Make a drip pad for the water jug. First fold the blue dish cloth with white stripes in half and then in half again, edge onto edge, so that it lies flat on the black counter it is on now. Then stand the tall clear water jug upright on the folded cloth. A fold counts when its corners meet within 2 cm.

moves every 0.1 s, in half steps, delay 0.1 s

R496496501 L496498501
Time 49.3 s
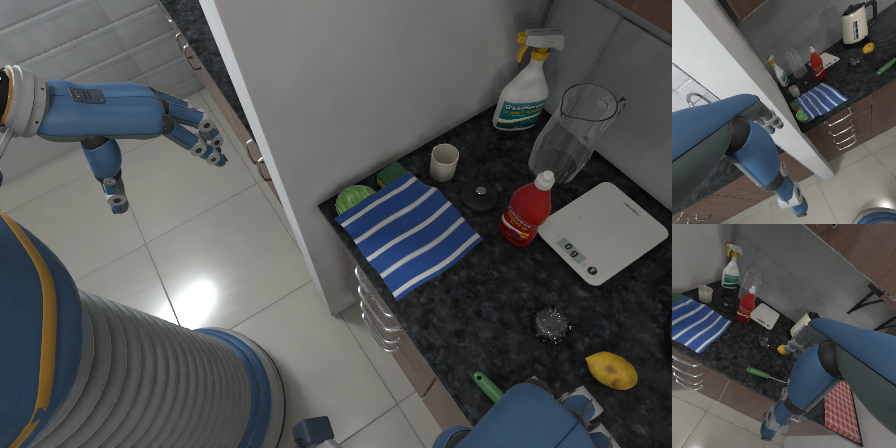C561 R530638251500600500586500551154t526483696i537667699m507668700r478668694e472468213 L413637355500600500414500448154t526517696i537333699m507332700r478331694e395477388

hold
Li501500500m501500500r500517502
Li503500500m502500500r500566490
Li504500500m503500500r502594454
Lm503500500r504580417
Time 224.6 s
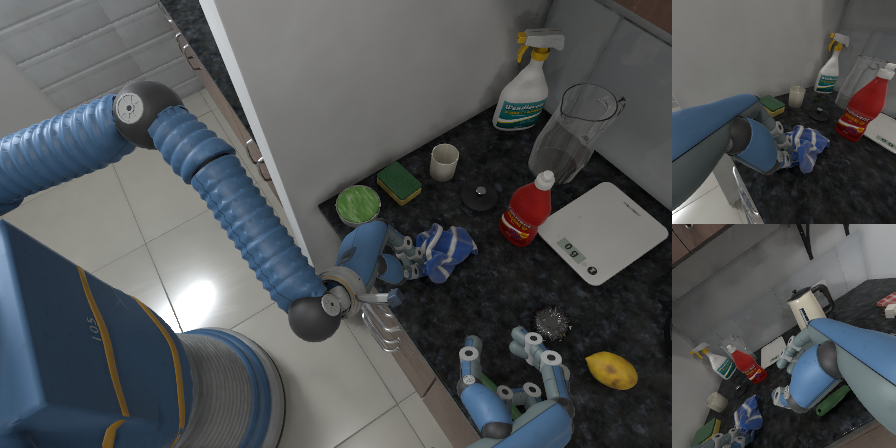C561 R548671286499547588600500501046t526539698i541610700m511611700r481565606e452572173 L520703337561579507510500401000t525437699i543418701m511416700r482435607e411614369

Lt504470489i496515494m499512493r500500495
Lt505464485i495517492m499514492
Lr500500495
Li495515493m498511494r500500495
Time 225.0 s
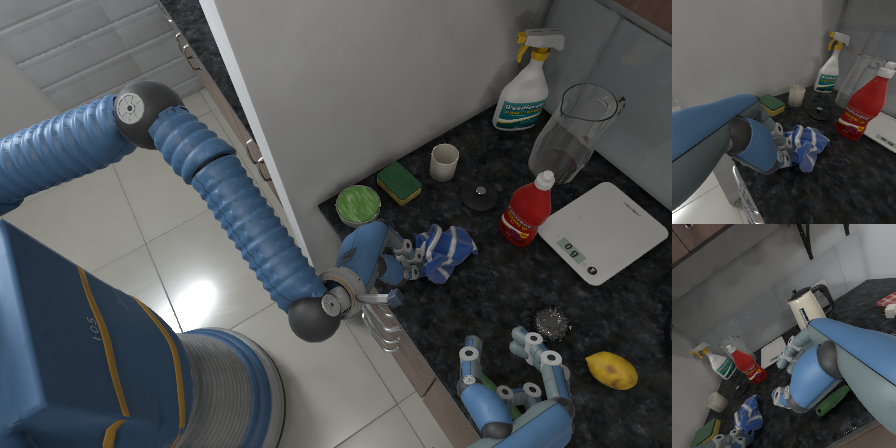C561 R548671286499547588600500501046t526539698i541610700m511611700r481565606e452572173 L520703337561579506510500401000t525436698i542421700m511421697r482435602e411614369

Lt505471489i496512495m498506497
Lt504478492i497509496m499503498r500499496
Lt504483495i498506498m500501500r500499496
Lr500499496
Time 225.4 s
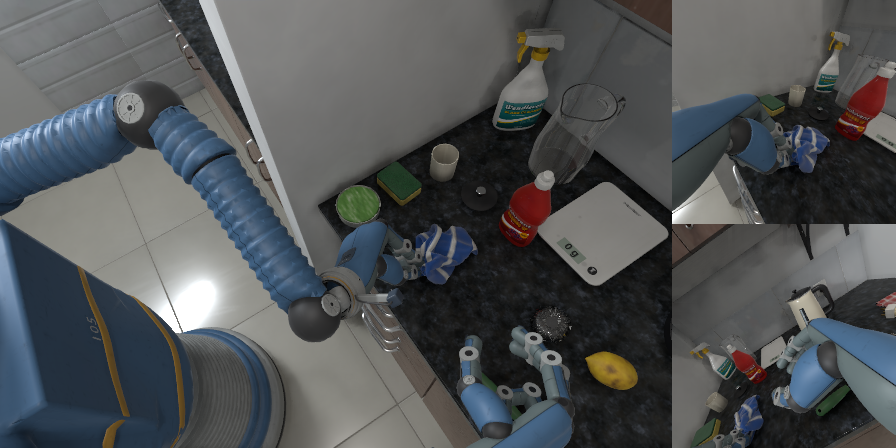C561 R548671286499547588600500501046t526539698i541610700m511611700r481565606e452572173 L520703337561579506510500401000t524436698i542421700m510421696r482434596e411614369

Lr500499496
L495494503r500499496
Lr500498497
hold
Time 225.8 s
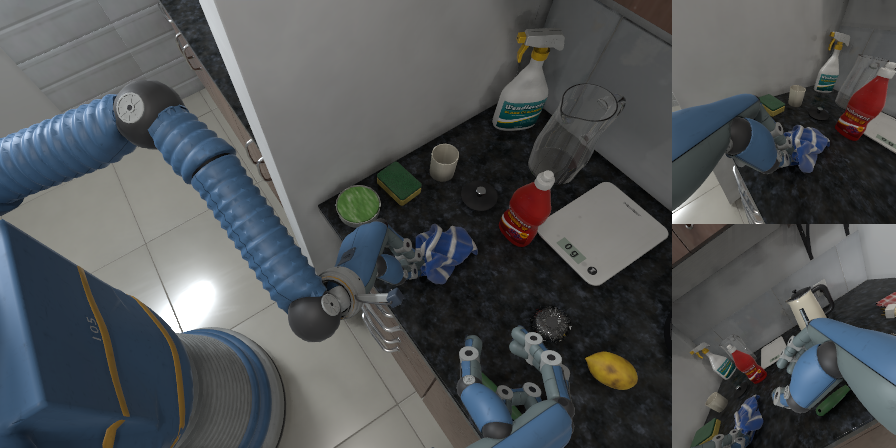C561 R548671286499547588600500501046t526539698i541610700m511611700r481565606e452572173 L520703337561579506510500401000t524435698i542420700m510420697r482433591e411614369

L498496501r500498499
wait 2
L488496497
L479494493
L471492491
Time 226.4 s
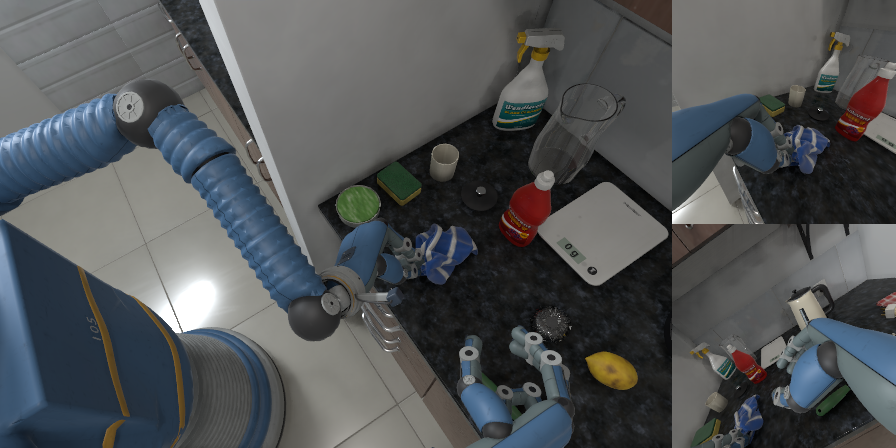C561 R548671286499547588600500501046t526539698i541610700m511611700r481565606e452572173 L520703337561579506510500401000t524435698i542420700m510420697r482431590e411614370

L469492490
L469492490t504481494i497508497
L472494489t504483494
L479494493
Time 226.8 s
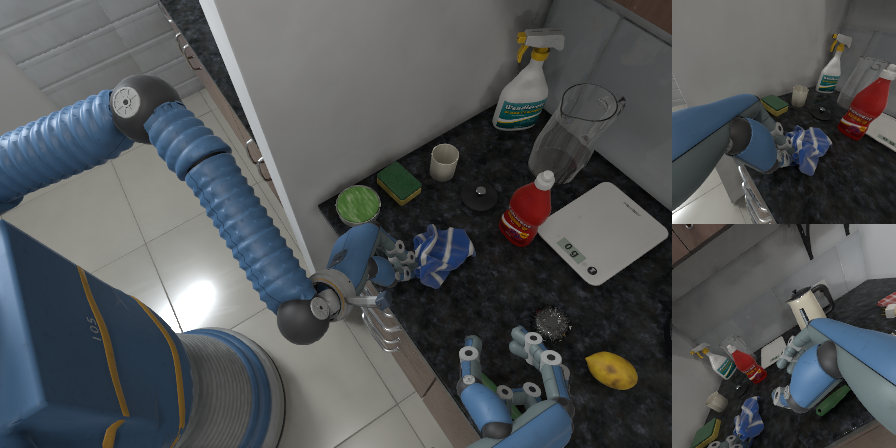C561 R548671286499547588600500501046t526539698i541610700m511611700r481565606e452572173 L516702335562579506510500401000t524435698i542420700m510420697r482431590e410612371

hold
Li498507497
hold
hold
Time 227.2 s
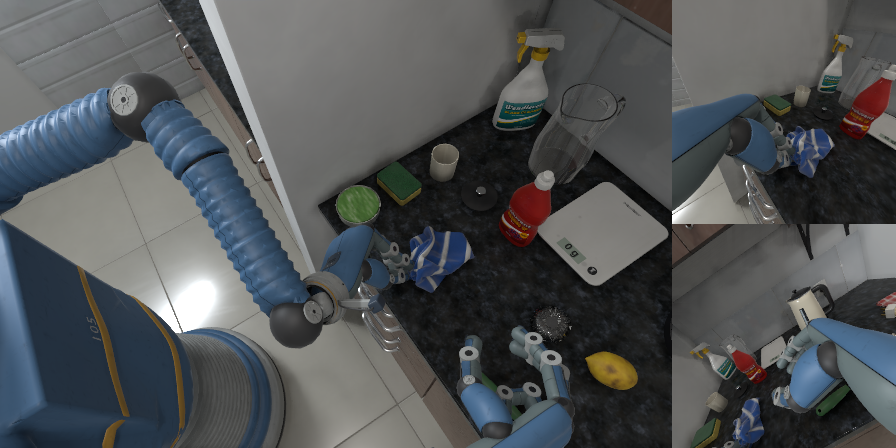C561 R548671286499547588600500501046t526539698i541610700m511611700r481565606e452572173 L513702334561579506510500401000t524436698i542421700m510420697r482431590e410611371

hold
L500476500
L501456502
L505436503
L505430503
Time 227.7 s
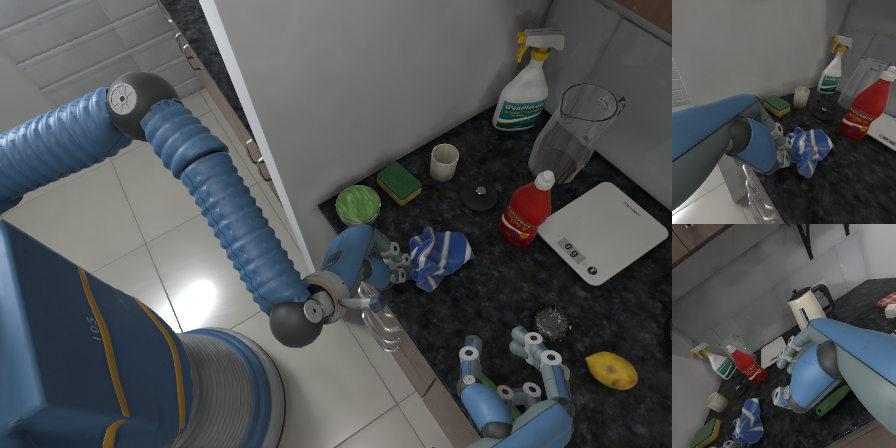C561 R548671286499547588600500501046t526539698i541610700m511611700r481565606e452572173 L514700334561579506510500401000t524436698i542421700m510421697r482431590e410610371

L506424501501500496500
L506416501500500490500e491474502
L506406501501502482500
L508398502502504476500
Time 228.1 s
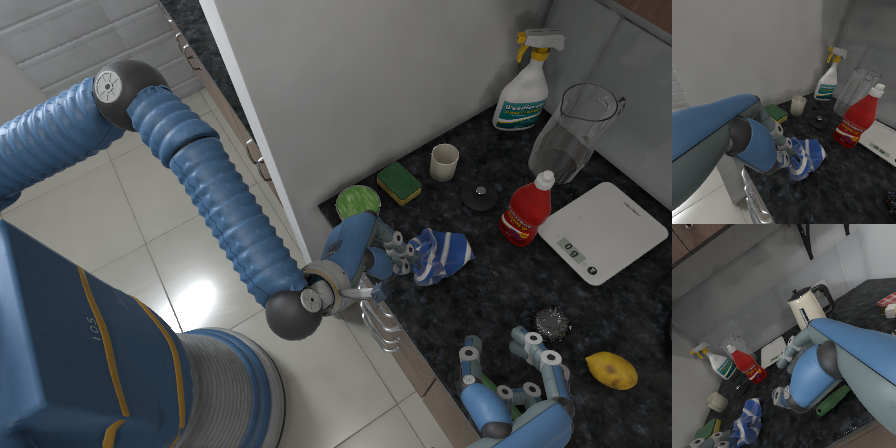C561 R548671286499547588600500501046t526539698i541610700m511611700r481565606e452572173 L515688334562578506510500401000t524436698i542421700m510420697r482431590e408604371

L512394503501504469500t504479493i497508497m500504498
L513392499502504468500t505476491i497510496m500505497
L514392501502504468500t504479493i497508497m500504498
L516392504502504468500t504480494m500503499
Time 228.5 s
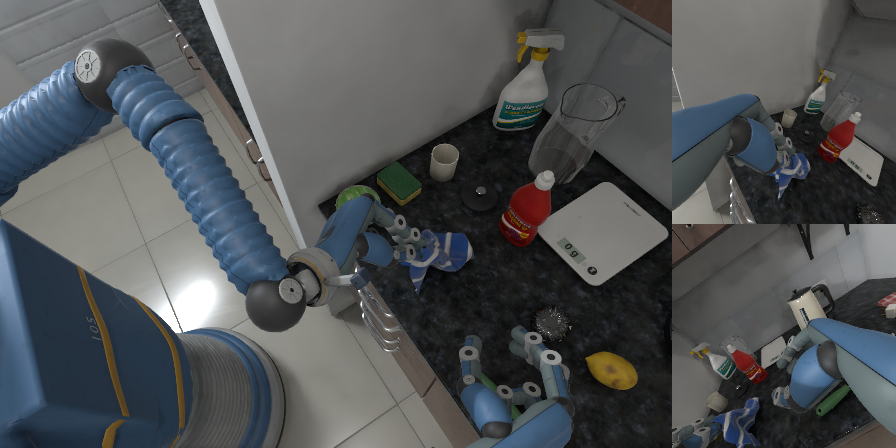C561 R548671286499547588600500501046t526539698i541610700m511611700r481565606e452572173 L518672335573568505508499400000t524436698i542421700m510421697r482431590e404597374

L515394506501504469500i498507497
L515394508501504469500t504482494i498506497m500502499
L513392507502504468500
L513390507502504468500t504480493i498507497m500503498e486478505
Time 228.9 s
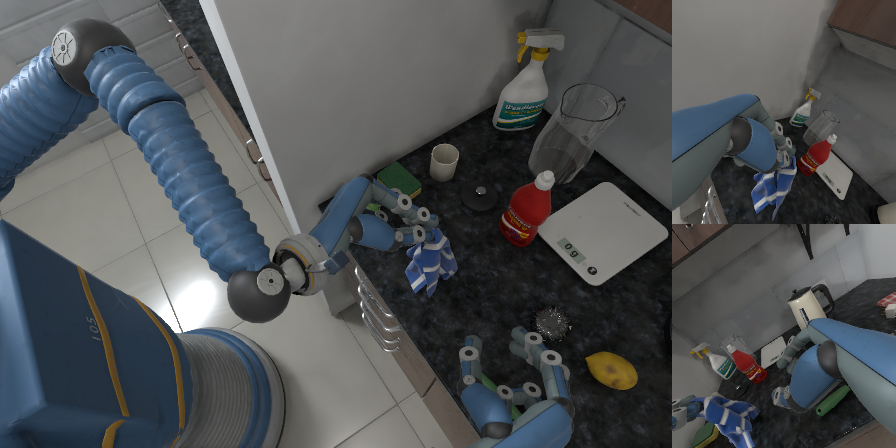C561 R548671286499547588600500501046t526539698i541610700m511611700r481565606e452572173 L521655335584555504506499400000t524436699i542421699m511420697r482431590e401590375

L513392505502504468500t504482494i498506497m500503499
L514394503502504468500
L514394503502504468500t505478493i498508497m499504499
L513396505501504469500t505479493i498507497
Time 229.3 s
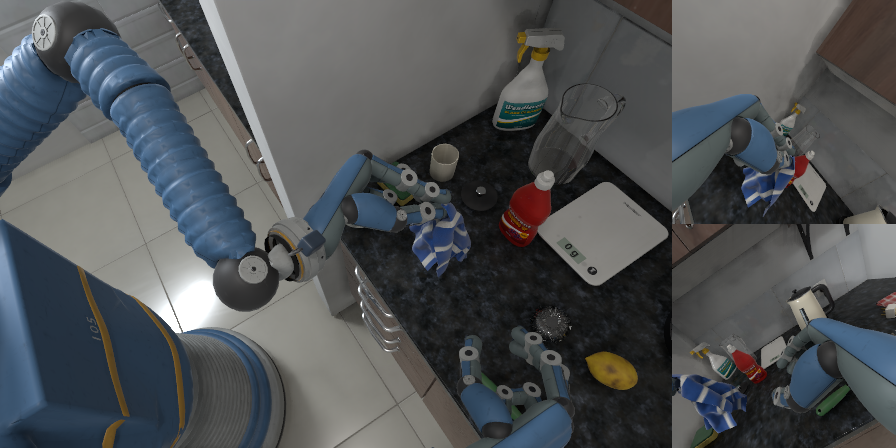C561 R548671286499547588600500501046t526539698i541610700m511611700r481565606e452572173 L525637336592540503503499400000t524437698i541422699m511420697r482431590e397585377

L509422504501502478500t505478493
L503454503t505475491i497509496m500505497
Lt505478493i497507497m500504498
Lt505479493i498507497m500503498
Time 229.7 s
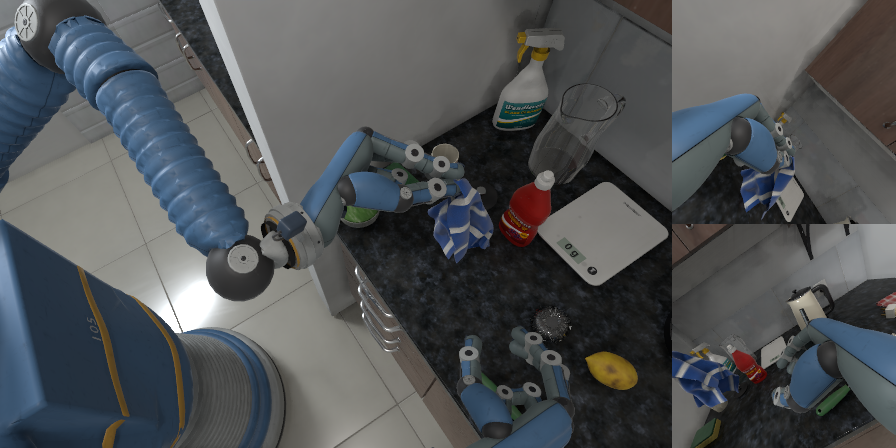C561 R548671286499547588600500501046t526539698i541610700m511611700r481565606e452572173 L527624336596528502502500400000t524437698i542422699m510421697r482431590e395581377

Lt504482494i498506498m500502499
hold
L496496501500500498500
Li498506497
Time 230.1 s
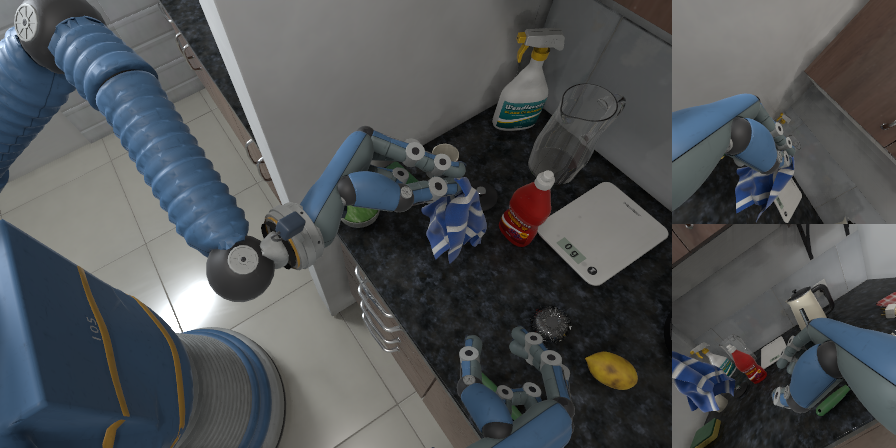C561 R548671286499547588600500501046t526539698i541610700m511611700r481565606e452572173 L527623336596527502502500400000t524437698i542421700m511420697r482431590e395581377

hold
hold
hold
hold
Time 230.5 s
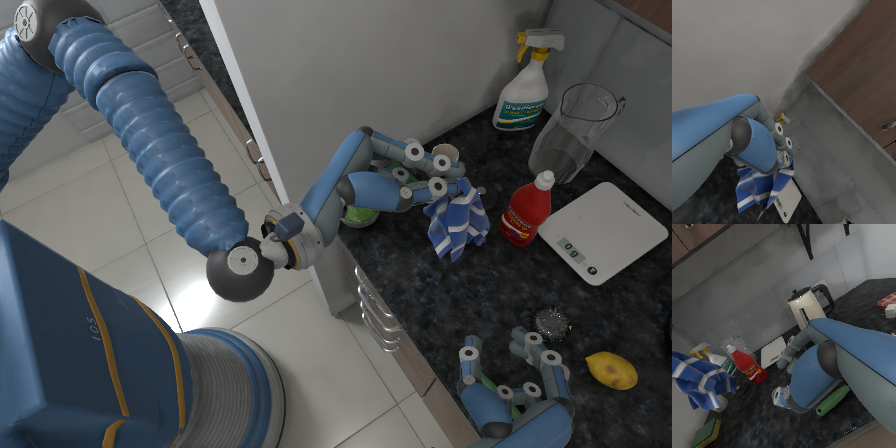C561 R548671286499547588600500501046t526539698i541610700m511611700r481565606e452572173 L527623336597526502502500400000t524437698i542422699m511420697r482431590e395581377

hold
hold
hold
hold
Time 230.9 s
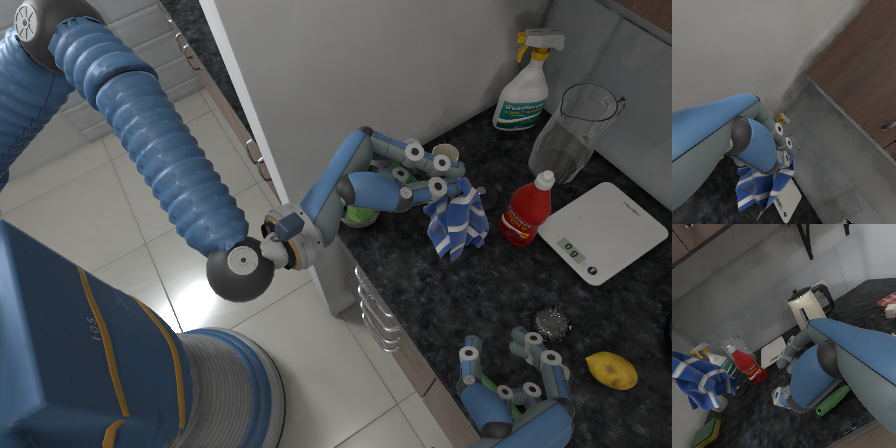C561 R548671286499547588600500501046t526539698i541610700m511611700r481565606e452572173 L527623336597526502502500400000t524437698i542422699m511420697r482431590e395581377

hold
hold
hold
hold
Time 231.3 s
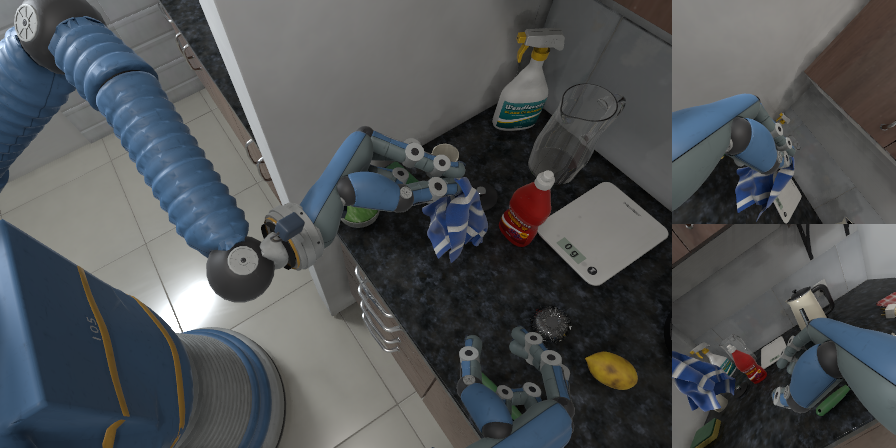C561 R548671286499547588600500501046t526539698i541610700m511611700r481565606e452572173 L527623336597526502502500400000t524437698i542422699m511420697r482431590e395581377

hold
hold
hold
hold
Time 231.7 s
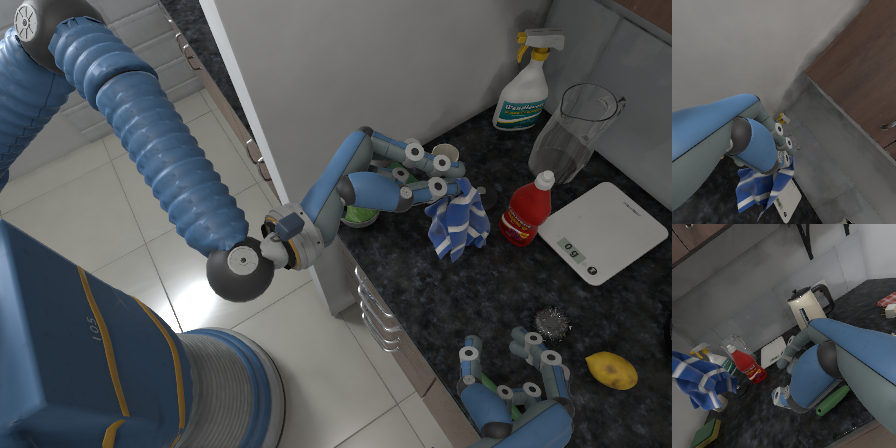C561 R548671286499547588600500501046t526539698i541610700m511611700r481565606e452572173 L527623336597526502502500400000t524437698i542422699m511420697r482431590e395581377

hold
hold
hold
hold
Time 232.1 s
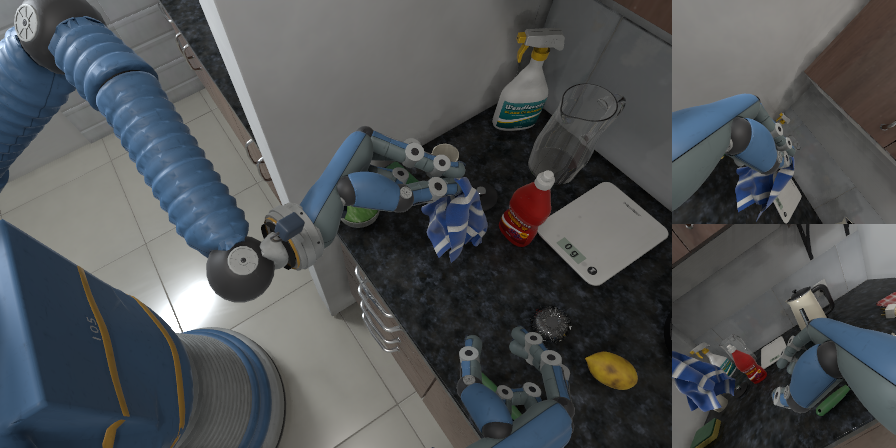C561 R548671286499547588600500501046t526539698i541610700m511611700r481565606e452572173 L527623336597526502502500400000t524437698i542422699m511420697r482431590e395581377

R485492525510494509500t500506500i500494500m500495500
R474488547523488516500
R465486563531484524500m500495500
R463484565534482527500t500503499i500498499m500499499
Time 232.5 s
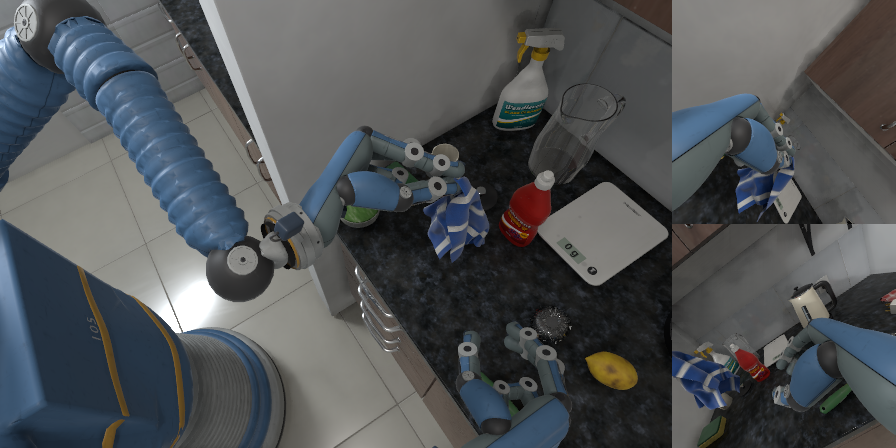C561 R546671289494544590600504504037t526543698i541606700m511607700r481565606e453576170 L527623336597526502502500400000t524437698i542422699m511420697r482431590e395581377

R460484568536482528500t501509498i500495499m500496499r500501496
R457486572536482528500t500501500i500498500m500499500r501500500
R456488576534482527500t501506499i500496499m500496499r500500497
R459490574531484524500t499496502i500503501m500501501r500499502
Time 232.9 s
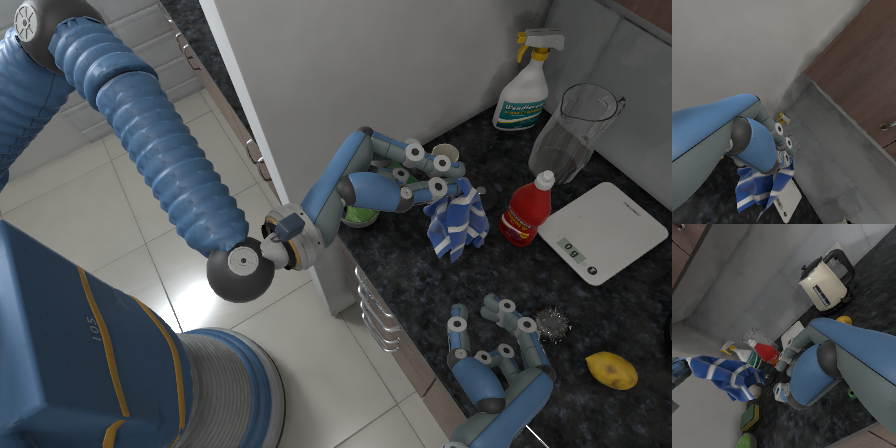C561 R540668300480524595597517516027t527550697i541601699m511604699r482565604e460585169 L527623336597526502502500400000t524437698i542422699m511420697r482431590e395581377

R464488571522490518500t500497501
R466488568512494509500i500503501
R471486565t500498500
R472488563e522506534
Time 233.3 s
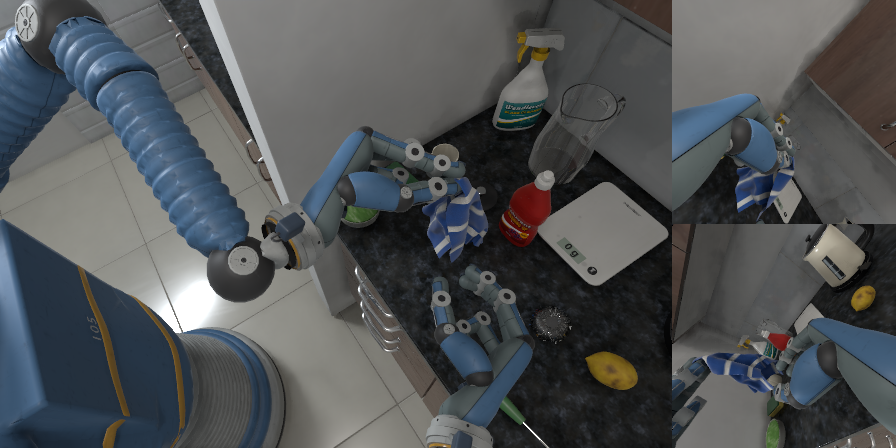C561 R534666312471508595593524526032t527546698i541604700m511604700r482564606e466589175 L527623336597526502502500400000t524437698i542422699m511420697r482431590e395581377

R478490556
R480492548
R483492541
R484490537
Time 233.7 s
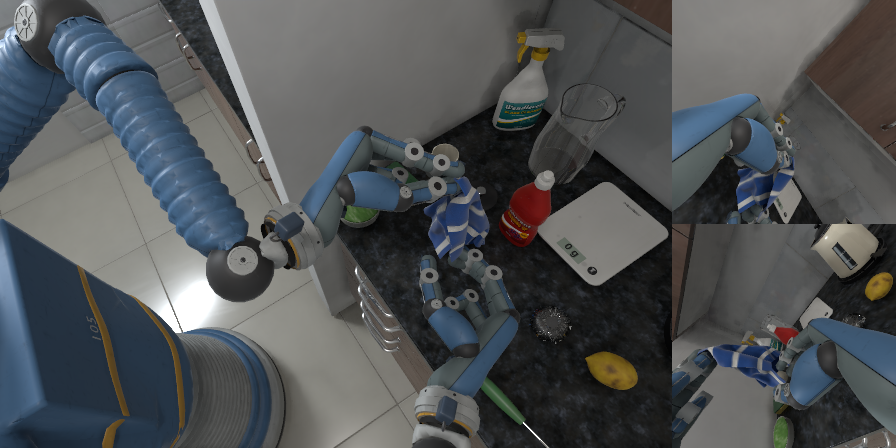C561 R531665321470507595593524527033t526546698i541604700m511604700r482564606e468589179 L527623336597526502502500400000t524437698i542422699m511420697r482431590e395581377

R489492528
R492492516
hold
hold
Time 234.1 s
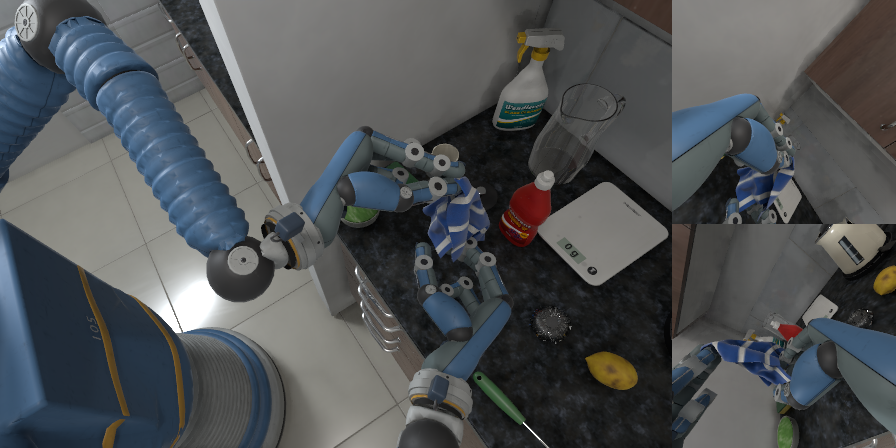C561 R529664326471508595593524527033t526546698i541604700m511604700r482564606e469589182 L527623336597526502502500400000t524437698i542422699m511420697r482431590e395581377

hold
hold
hold
hold
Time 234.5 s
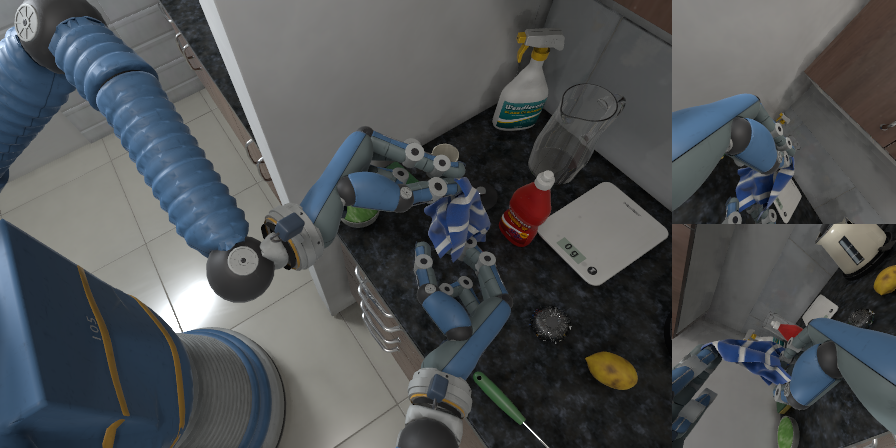C561 R529664326471508595593524527033t526546698i541604700m511604700r482564606e469588182 L527623336597526502502500400000t524437698i542422699m511420697r482431590e395581377

hold
hold
hold
hold
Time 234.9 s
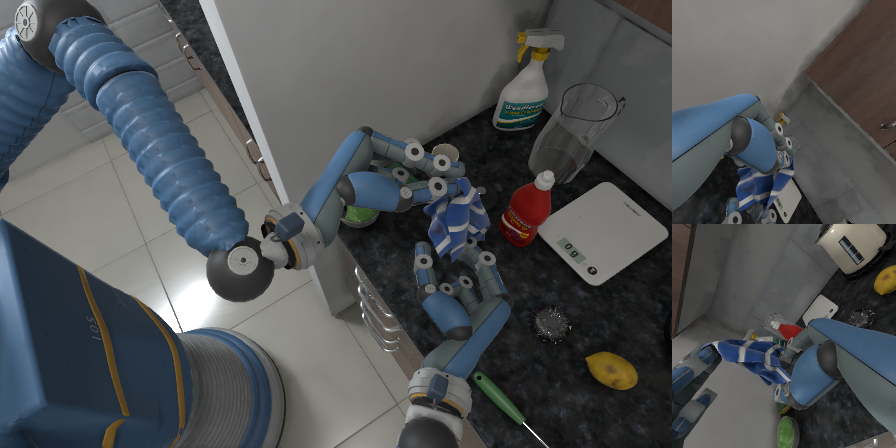C561 R529664326471508595593524527033t526546698i541604700m511604700r482564606e469588182 L527623336597526502502500400000t524437698i542422699m511420697r482431590e395581377

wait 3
R495494503t500504500i500495500m500496500
R495494505t500505500i500494500m500495500
Rt500505500i500494500m500495500
Rt500504500i500494500m500495500
Rt500504500i500494500m500495500
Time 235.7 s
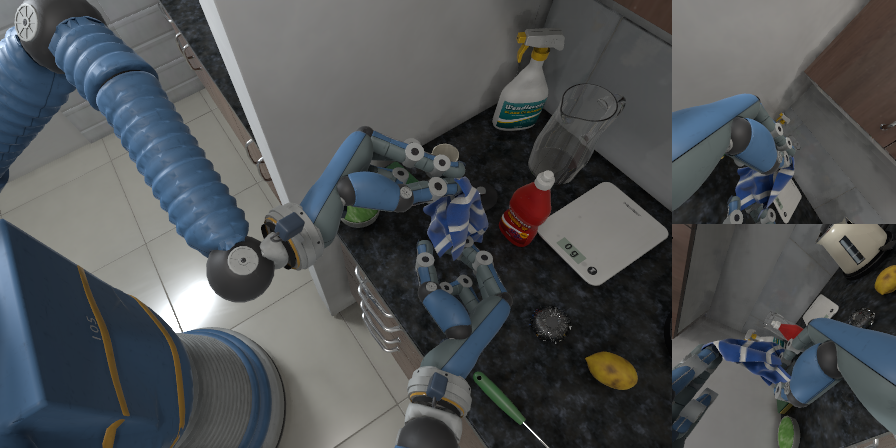C561 R529663326471508595593524527022t527550698i541598700m511599700r482564606e469588183 L527623336597526502502500400000t524437698i542422699m511420697r482431590e395581377

Rt500504500i500494500m500495500
Rt500504500i500493500m500495500
Rt500504500i500493500m500495500
Rt499504500i500493500m500495500
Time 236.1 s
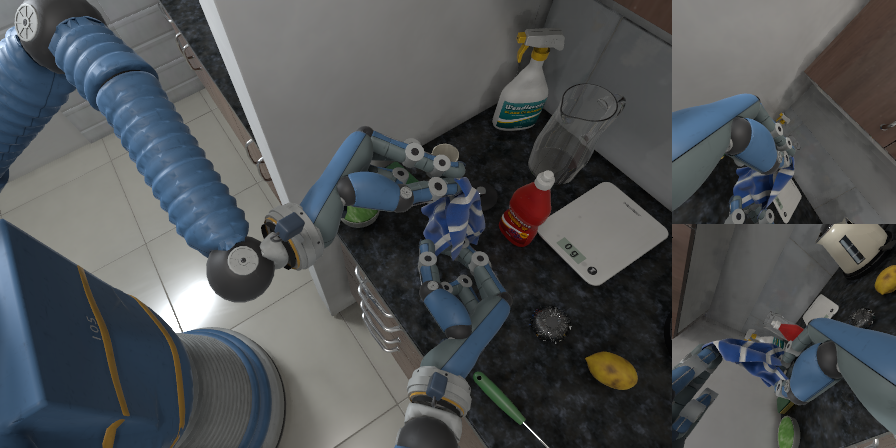C561 R529663326471508595593524527010t527555698i542590700m511593700r482564606e469588183 L527623336597526502502500400000t524437698i542422699m511420697r482431590e395581377

Rt499504500i500493499m500494500
Rt500505500i500493499m500494500
Rt500505500m500494500
Rt500505500m500494500
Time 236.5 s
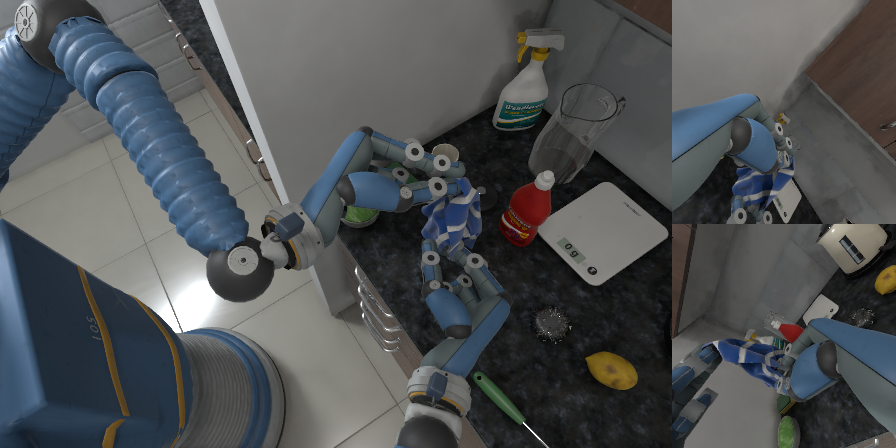C561 R529663326471508595593524527000t526560698i542582700m511586700r482564606e469588183 L527623336597526502502500400000t524437698i542422699m511420697r482431590e395581377

Rt500506500m500495500
Rt500506500
Rt501504499m500498499
Rt502517494i498492497m499491495r500501498
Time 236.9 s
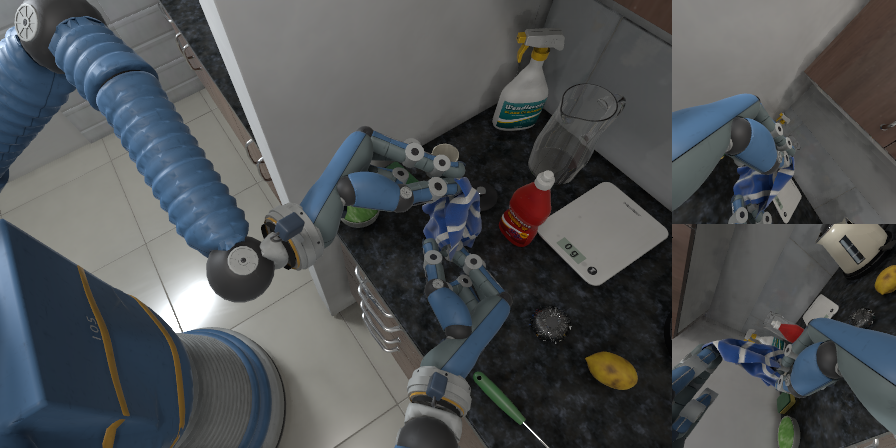C561 R529663326471508595593524527000t526562699i542582700m511583701r482564606e469588183 L527623336597526502502500400000t524437698i542422699m511420697r482431590e395581377

Rt503529489i496486495m498485492r500500495
Rt504537485i495483493m498482490
Rr500500495
Rr500500495
